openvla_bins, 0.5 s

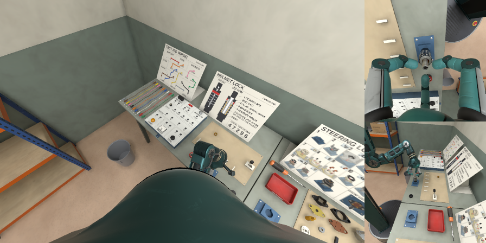R 154 232 731, 0 57 82, -98 15 -10, 33, tips 0 -25 136, 21 12 136, -22 12 136. Base. Camera 833, 0 -57 -82

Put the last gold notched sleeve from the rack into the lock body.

146 80 158 129 119 117 46 128 129 128 126 127 128 130 127 128 128 128 128
